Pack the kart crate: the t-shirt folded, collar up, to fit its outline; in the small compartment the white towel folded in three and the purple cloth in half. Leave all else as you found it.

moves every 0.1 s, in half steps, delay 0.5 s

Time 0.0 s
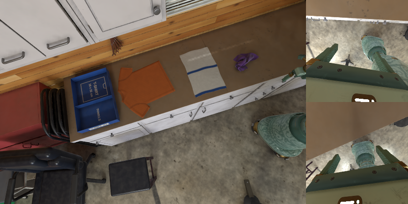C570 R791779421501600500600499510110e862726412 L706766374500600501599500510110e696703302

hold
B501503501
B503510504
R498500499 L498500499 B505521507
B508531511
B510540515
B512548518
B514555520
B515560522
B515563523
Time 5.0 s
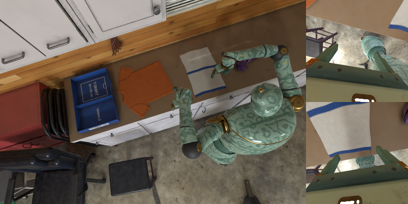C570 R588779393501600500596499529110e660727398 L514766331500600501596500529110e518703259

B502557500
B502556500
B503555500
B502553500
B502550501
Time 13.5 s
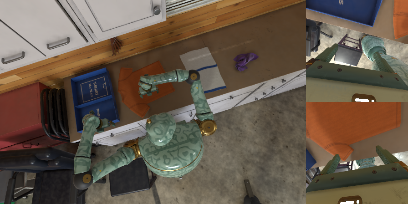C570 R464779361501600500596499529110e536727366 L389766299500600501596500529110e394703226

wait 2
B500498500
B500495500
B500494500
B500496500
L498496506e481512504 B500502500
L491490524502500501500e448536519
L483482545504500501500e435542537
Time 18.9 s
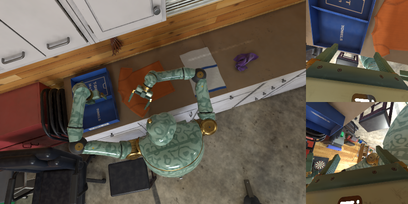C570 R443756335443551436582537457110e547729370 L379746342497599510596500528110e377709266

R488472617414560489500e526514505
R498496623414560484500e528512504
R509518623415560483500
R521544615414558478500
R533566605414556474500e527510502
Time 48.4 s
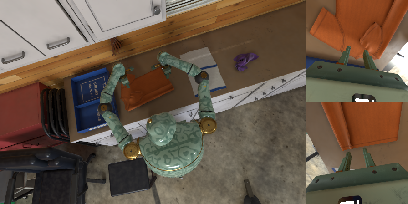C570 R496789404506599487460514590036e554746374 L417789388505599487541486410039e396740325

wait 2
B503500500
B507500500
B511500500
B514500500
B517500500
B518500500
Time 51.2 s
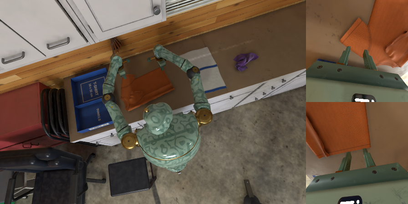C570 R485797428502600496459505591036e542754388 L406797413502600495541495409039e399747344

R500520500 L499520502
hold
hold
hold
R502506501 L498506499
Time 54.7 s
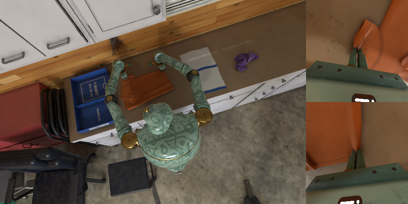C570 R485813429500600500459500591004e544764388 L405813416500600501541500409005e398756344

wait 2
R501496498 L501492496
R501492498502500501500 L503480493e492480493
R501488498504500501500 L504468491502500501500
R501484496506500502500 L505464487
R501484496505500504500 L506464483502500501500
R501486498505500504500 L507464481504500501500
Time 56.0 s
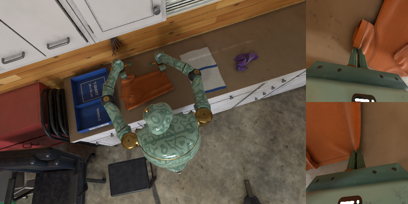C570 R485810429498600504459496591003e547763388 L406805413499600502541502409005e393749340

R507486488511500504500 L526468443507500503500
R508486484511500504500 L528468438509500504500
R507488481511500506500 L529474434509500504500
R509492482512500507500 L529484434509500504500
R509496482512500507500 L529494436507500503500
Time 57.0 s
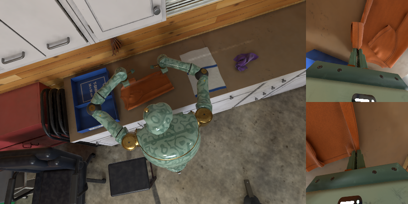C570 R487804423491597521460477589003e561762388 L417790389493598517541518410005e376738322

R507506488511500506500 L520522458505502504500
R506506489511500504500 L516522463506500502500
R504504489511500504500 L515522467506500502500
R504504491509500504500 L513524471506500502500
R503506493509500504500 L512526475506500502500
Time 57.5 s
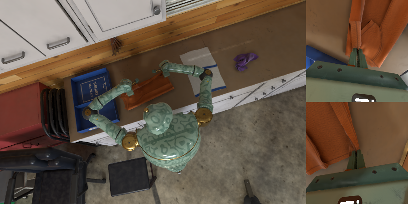C570 R489805419487594530461467586003e566764387 L423793375490597524540526412005e373737317

R502506494509500505500 L510526478504500501500
R502506494509500505500 L509524482504500501500
R504504495507500503500 L508524486504500501500
R502504494506500502500 L505522487504500501500
R501502498504500501500 L503514493
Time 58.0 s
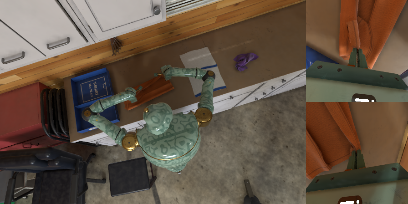C570 R491807416482590540463456582003e571767385 L427800366487595529539532414005e371739316

hold
hold
R501500498
hold
hold
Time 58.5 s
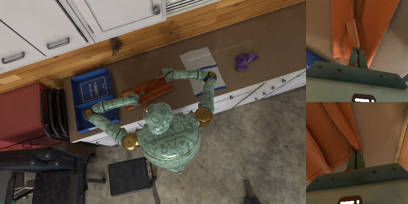C570 R491809415479587545465450579003e574769384 L429806362485593533539536415005e371742317

hold
R500500500 L497500501
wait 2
L501498498
hold
R501498498502500501500
R501496496506500502500 L499500502
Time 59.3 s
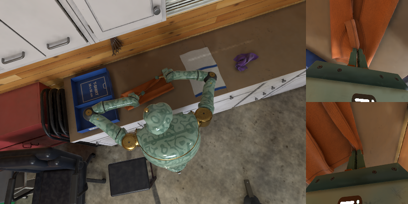C570 R491809415479587546464450579003e574770384 L429806362485593533538536415005e371742317

R502494494509500504500 L499502504502500501500
R505494493513500505500 L499502504
R505494491514500508500 L499502502502500501500
R504494491512500507500 L499500504502500501500
R503494493509500505500 L499500502
R501496496506500502500
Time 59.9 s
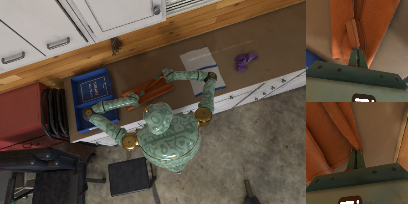C570 R491808415478585549465447577003e575770384 L428807363485593533538536415005e371742317

R501498498 L500500500
hold
hold
R501500498500500500510 L501498498502500501507
R501500498500500500519 L501498498502500501519
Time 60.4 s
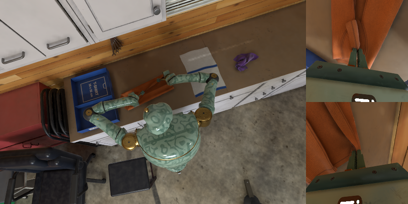C570 R492807413474579556468439572003e578772383 L428807363485593534538537415005e371743317

R501498498498500499500
R501498498496500499505 L501498498498500499507
R501498496494500498500 L501496496
R503498493493500495504 L502494494498500499505
R506494489491500495500 L504490491496500499500
R508492484487500495503 L505486487494500498500
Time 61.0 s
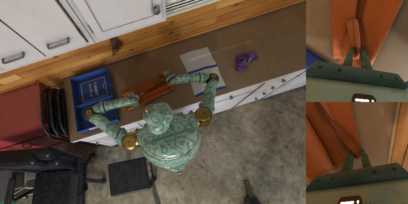C570 R492807413475579556468439572022e578772383 L428807363485593535538538416024e371743317

R510484478483500494500 L508480484491500496500
R512478475480500490500 L509474482487500495500
R513468473476500489500 L506470483483500494500
R511464472473500487500 L504466484481500493503
R510458474471500487500 L505460487480500490500
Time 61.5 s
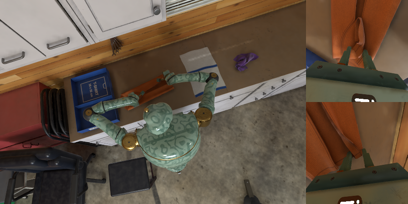C570 R493807411477583551466444576034e577769383 L429806362486594532539535415036e371741316

R509452476471500485503 L504456491478500490500
R510448478471500487500 L502456494476500491500
R510450480473500487500 L501458496478500491500
R505466487482500491500 L503472499485498494500
hold
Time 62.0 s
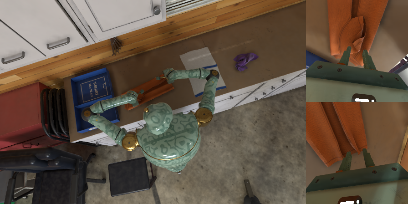C570 R496800405485593533462464585034e575758385 L430798358491598520540522411039e371735314

L501498498500500500500
hold
hold
B500500499
B500500489
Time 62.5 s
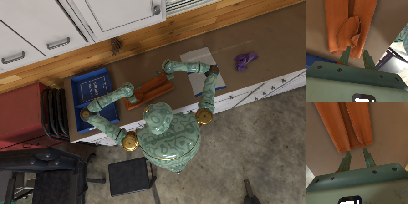C570 R498789400494599513459486590037e571748386 L431789357498600503541503409039e373731314

B500500472
B500500455
B500500445
B500500443
B500500449
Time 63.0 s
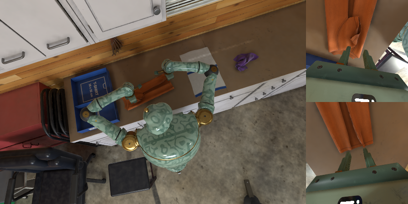C570 R498789400495599513460486590037e571748386 L431789357498600503541504409039e373731314

B500500463
B500500482
hold
hold
hold
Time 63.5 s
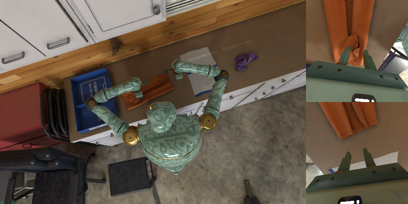C570 R520789399497599514476486596037e591748370 L447789368499600504525504403039e383731337

hold
R504498500 L489500500500486500503
R508498501 L474500501500474500504
R511496500498500499500 L468500501497466501500
R513496501 L468500499497464501500
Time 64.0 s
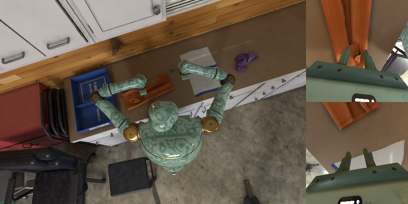C570 R526789398498599514480486597037e595748367 L452789370499600504520504402039e385731341

R516496502498500499500 L468500501499464502500
R516496502498500499500 L468502501499464502503
R516496502498500499500 L466504500499462502500
R518496503498500499500 L467504498499460502500
R520496503496500499500 L467504498499460502500
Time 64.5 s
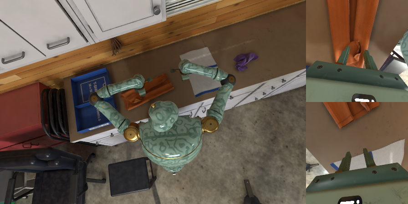C570 R528789398498599513480487597037e596748367 L447789370498600502538503407043e382731337

R520494503 L468504499499462502504
R520496503496500500500 L468506499499462502500
R520496503 L469506497499462502500
R522496504498500499500 L469506497501462503500
R523494502498500499500 L470506495501462503503
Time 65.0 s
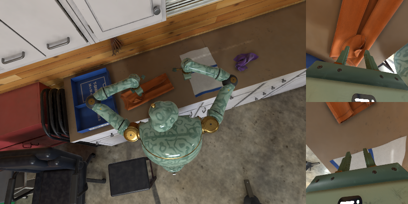C570 R532788399498599511480489597037e599747365 L438790370497600500567503426046e378730332

R523494502496500499500 L472506496499462502500
R522494504 L474506496499464502500
R520496503496500499500 L476510495499464502500
R521496501 L476512495501464503500
R521494501496500499500 L477512493501466503500
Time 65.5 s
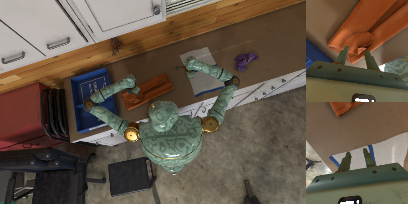C570 R537787400498600508480491598037e602747363 L430792370495600499588503453053e375731327

R522494504 L478512491501468503503
R520496503498500499500 L478514491501468503500
R520496503498500499500 L479516492501468503500
R520496503496502499500 L482516491500470504500
R518496503 L484516492502472505500
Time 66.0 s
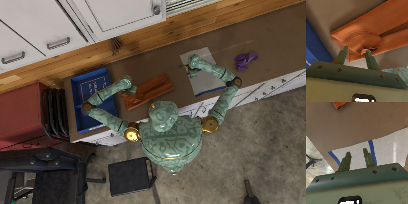C570 R543786401499600505480495598037e604747361 L423795369495600497599505484053e372732323

R516496502498500499500 L485516490503472503500
R516494502 L485516490503474503503e489522489
R515494501498500499500 L486516491501476503500
R515496501 L488518491501478503500
R513498501498500499500 L489518489501478503500
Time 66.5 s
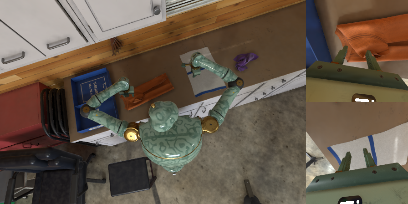C570 R548785402499600503480497598037e606746360 L418798368494600496599507510056e370734320

R511498500498500499500 L491516490501480503500e493522495
R506498500 L494508493501488503500
hold
hold
hold
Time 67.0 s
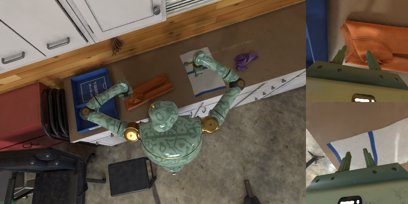C570 R552784403500600501480499598037e608746359 L414803365491600496593509535059e368738317

hold
hold
L501506498501500496500
L501512498503500493500
L499518497506500489500
L499520497507500488500
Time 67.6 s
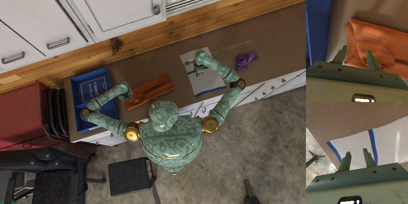C570 R553784403500600500480500598037e608746359 L413805364490599496590511541059e367740317

L499520497508500486500
L501520498506500485500
L501518498505500487500
L501514498505500491500
L501508498504500495500
hold
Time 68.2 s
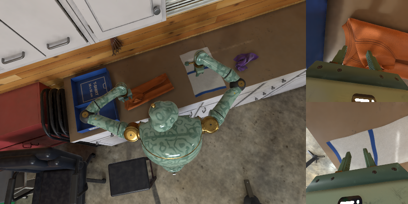C570 R553784403500600500480500598037e608746359 L413809364497600499591503542059e365744313

hold
hold
hold
L503504499499500497495
L504504500
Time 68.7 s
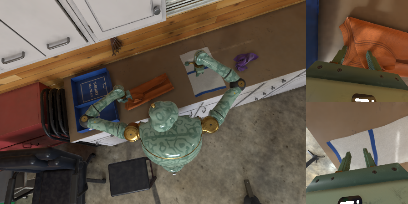C570 R553784403500600500480500598037e608746359 L413812364507600504591492542059e363749307

L506504500501500498496
L506504500501500498500
L504504501501500496496
L504504501
L504504501501500498496
L506504502
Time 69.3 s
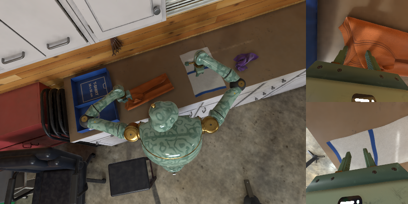C570 R553784403500600500480500598037e608746359 L413812364508600503591492542050e363749308

L506504500501500498495
L506504500
L504504500501500498497
L504504501500500496500
L504504501500500496495
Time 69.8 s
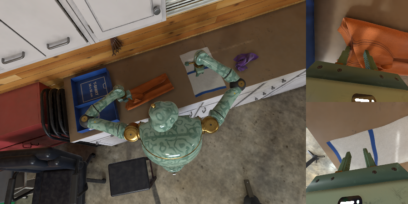C570 R553784403500600500480500598037e608746359 L415812365509599504591490541042e363749308

L506504500
L506504500501500498496
hold
L504504501501500498495
L506504502
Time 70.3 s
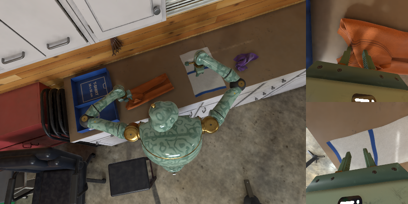C570 R553784403500600500480500598037e608746359 L416812365511599505590488541030e363749308

L506504502501500498496
L506504500
L504504500501500498495
L504504501
L504504501
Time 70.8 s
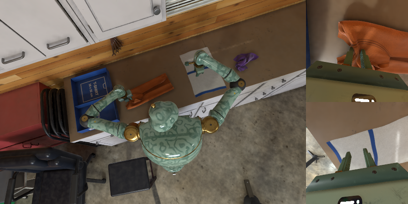C570 R553784403500600500480500598037e608746359 L417812366512599506590486541021e363749308

hold
hold
L503504499501500498493
L503504499501500498493
hold
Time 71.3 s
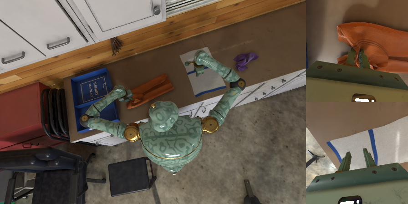C570 R553784403500600500480500598037e608746359 L418812366514599506590485541014e363749309

hold
hold
hold
hold
hold
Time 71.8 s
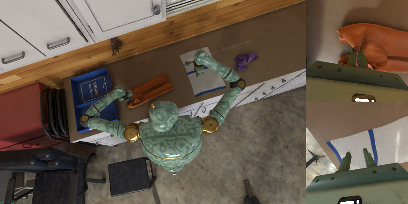C570 R553784403500600500480500598037e608746359 L418812366515599507590484541007e363749308

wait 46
L500494500
L502482501
L506472502499500502500
L507466503499500504500
L511464504
L514462508499498504500
L519462507499500504500
L521460508499500504500
L524458511496500505500
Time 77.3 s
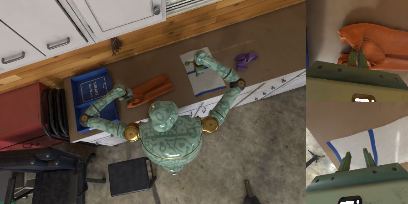C570 R553784403500600500480500598037e608746359 L419807367514599506590485541007e363747310

L530454516495500509500
L538454519496500511500
L546456520495500513500e549436557
L550462521492500514500
L553468524492500516500
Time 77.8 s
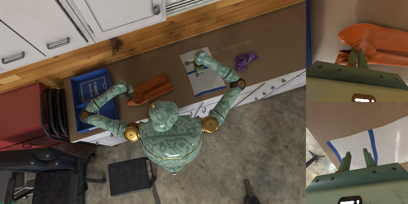C570 R553784403500600500480500598037e608746359 L424797369510599505590489542007e367740316

L555478525494500517500
L557484526494500517500
L557488526494500517500
L558490526494500517500
L558494526491500518500
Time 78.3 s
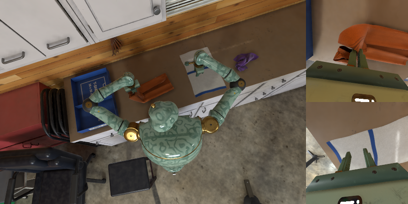C570 R553784403500600500480500598037e608746358 L436787374498600499591502542006e380725331

L557496526492500516500
L553500524494500517500
L548504520494500515500
L544510519494500515500
L542516518494500515500
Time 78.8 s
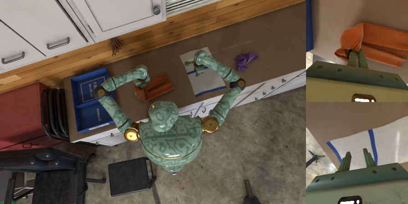C570 R553784403500600500480500598037e608746358 L449784381484598493589518541006e397717343

L540520517495500513500
L536522518496500511500
L531522514496502511500e551532524
L526520510496502509500e537534521
L517512506498500506500e523524513
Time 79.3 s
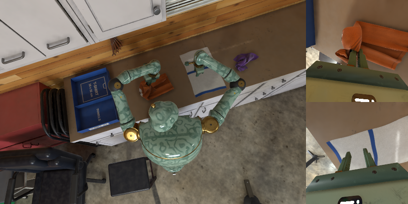C570 R553784403500600500480500598037e608746358 L463785387470594486586533539006e420714353

Le509510505
hold
hold
hold
hold
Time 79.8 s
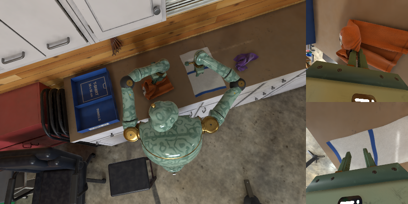C570 R553784403500600500480500598037e608746359 L471791391460590481582544537006e437722359

hold
L501500498
L507506503500502504500
L517514506502502507500
L524520511501502509500e538528512
L525522512501502509500e537536514
L524526509501502509500e537538514
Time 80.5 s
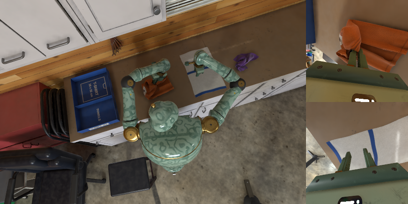C570 R553784403500600500480500598037e608746358 L471791391460590481582544538006e437722360

L522526509503504510500
L522526509503504510500
L521526508501504509500e531540508
L517526506502502507500
L513526505502502505500
